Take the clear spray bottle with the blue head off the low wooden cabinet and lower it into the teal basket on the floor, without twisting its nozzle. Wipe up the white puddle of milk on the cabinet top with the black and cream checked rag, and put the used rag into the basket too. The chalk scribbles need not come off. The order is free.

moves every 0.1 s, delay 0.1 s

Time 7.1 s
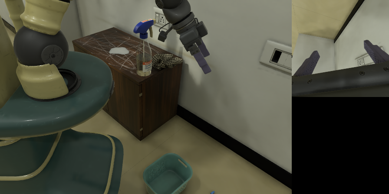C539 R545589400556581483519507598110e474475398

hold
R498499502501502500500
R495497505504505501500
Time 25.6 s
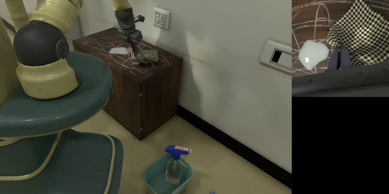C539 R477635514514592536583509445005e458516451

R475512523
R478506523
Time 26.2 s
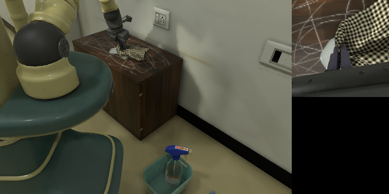C539 R462638529513592536583510445005e448525456

R477500525e486516507
R477500525e486517507
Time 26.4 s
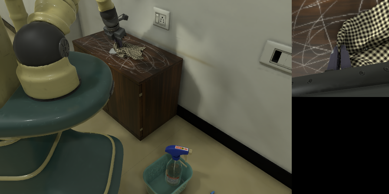C539 R457638534513592536583510445005e445529458

R476500524
R475499523
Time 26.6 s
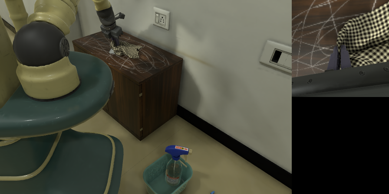C539 R453639538513592536583510445005e444531459

R474500518
R473500506
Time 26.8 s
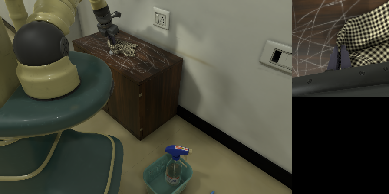C539 R448639543513592536583510445005e441535460

R473499492
R475499482
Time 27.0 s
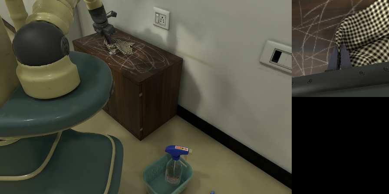C539 R442639543513592536583510445005e437536461

R480499477
R492499474
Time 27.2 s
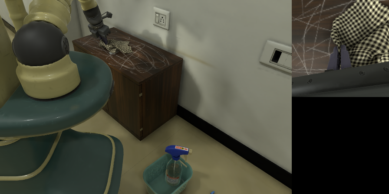C539 R436639537513592536583510445005e430531459

R505500472
R516500472
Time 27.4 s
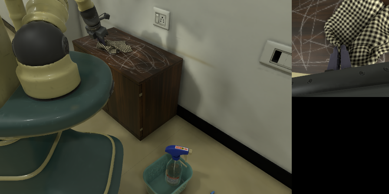C539 R437638531513592536583510445005e428526457

R520500474
R524500475
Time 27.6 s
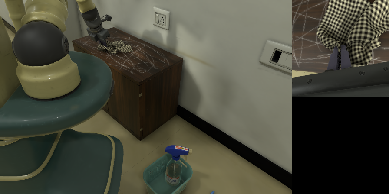C539 R441638526513592536583510445005e430523456

R524500475
R524500475
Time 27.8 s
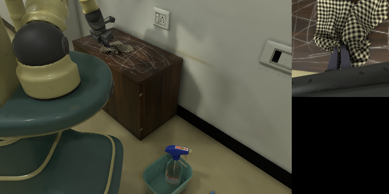C539 R446639520513592536583510445005e432520455

R523500475
R524500475
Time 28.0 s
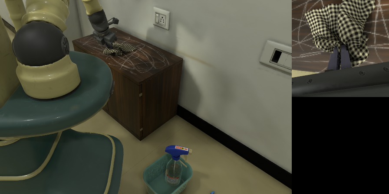C539 R450638517513592536583510445005e434519455

R523499475
R523499475
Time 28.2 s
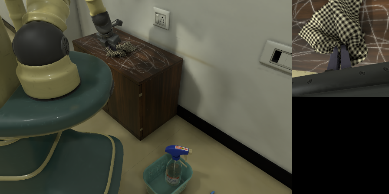C539 R456638510513592536583510445005e438515453

R521497475
R518487477
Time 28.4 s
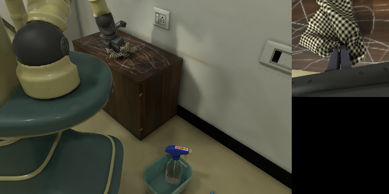C539 R460638506513592536583510445005e439514452

R514476478
R512466476
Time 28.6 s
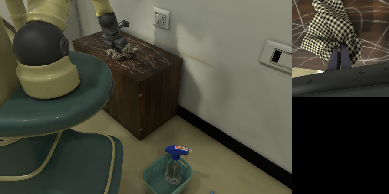C539 R463635501513592537583510445005e442511451

R512460474
R511462476
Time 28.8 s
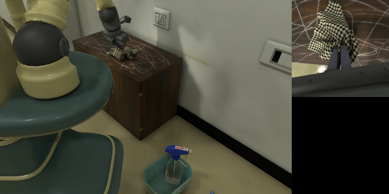C539 R466627496513592537583510445005e444504446

R509468480
R505482488
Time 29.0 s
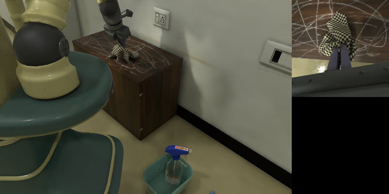C539 R468619491513592537583510445005e446496440

hold
R500500500
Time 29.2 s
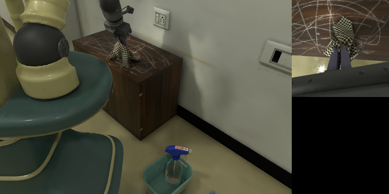C539 R469616489513592536583510445005e448492436

hold
hold
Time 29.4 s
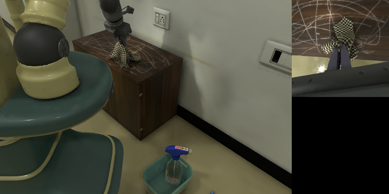C539 R469616489513592536583510445005e448492436

hold
hold
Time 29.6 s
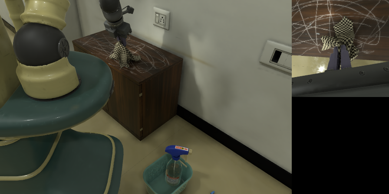C539 R469616489513592536583510445005e448491435

hold
hold
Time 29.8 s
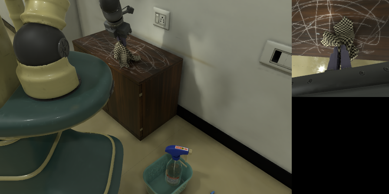C539 R469616489513592536583510445005e448491435

hold
hold
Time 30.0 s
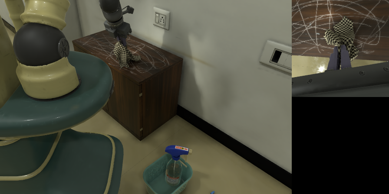C539 R469616489513592536583510445005e448492435

hold
hold
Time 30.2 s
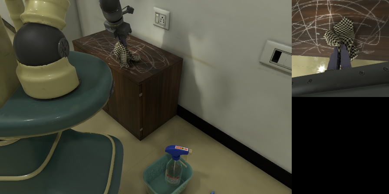C539 R469616489513592536583510445005e448492435

hold
R501507509
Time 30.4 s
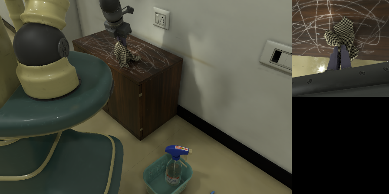C539 R469616489513592536583510445005e448492435

R503515520
R505524530
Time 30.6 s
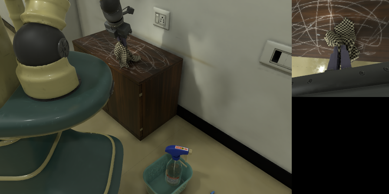C539 R469618491513592536583510445005e448493437

R505529536500501501500
R504532539
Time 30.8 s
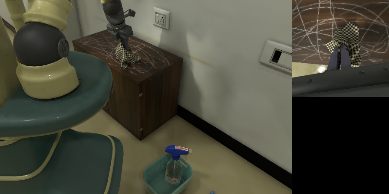C539 R470624498513592536583510445005e450498441

R500531538
R492527532
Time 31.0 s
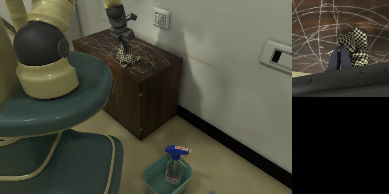C539 R471631507513593536582510444005e453507446

R485521526
R480511524
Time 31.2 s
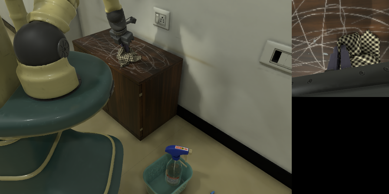C539 R469636513513593535582510444005e453514451

R478505524
R477501524
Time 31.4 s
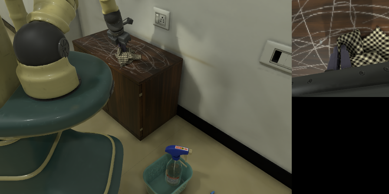C539 R464638518513593536582510444005e449519454

R477500525
R477499525
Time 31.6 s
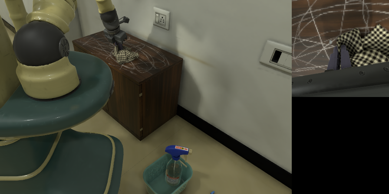C539 R458639525513593536582510444005e445523456

R477500524e488514506
R477500524e489516506
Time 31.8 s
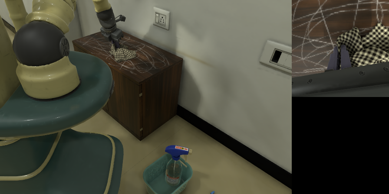C539 R454638529513593536582510444005e443524457

R476500522e488515505
R477499514e487510504
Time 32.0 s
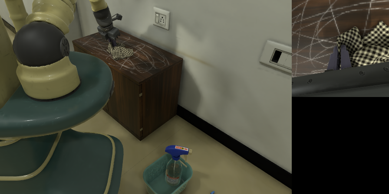C539 R448639535513593536582510444005e440529458

R482499504e487502501
R493499491e492492498
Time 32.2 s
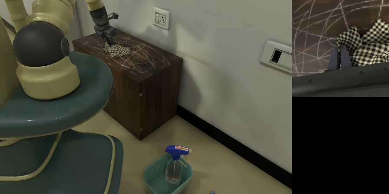C539 R444638536513593536582510444005e437530459

R506500481e499486496
R515500477e505484494
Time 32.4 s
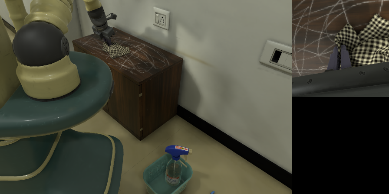C539 R444638534513593536582510444005e436529458

R520500475e509485494
R523499475e512485494
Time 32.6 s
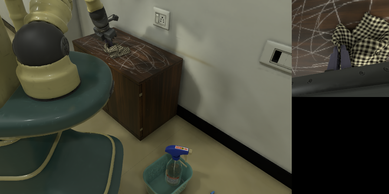C539 R448639529513592536582510444005e437525457

R524500475e512487494
R524501475e512488494
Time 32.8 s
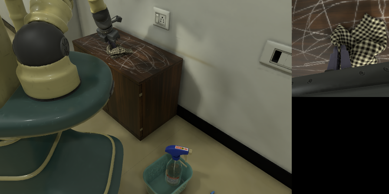C539 R453638523513592536582510444005e439522456

R523500475e513489494
R523498476e513489494
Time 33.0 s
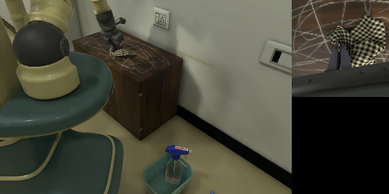C539 R459638517513592536582510444005e443518454

R521497476
R517487478
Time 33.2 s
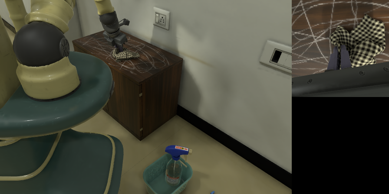C539 R463638513513592536582510444005e444517453

R513476478
R512465476
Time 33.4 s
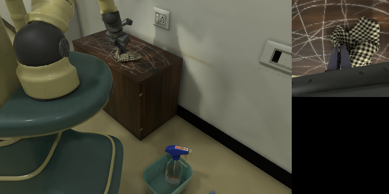C539 R467633507513592536582510444005e448510449

R512460474
R511462476
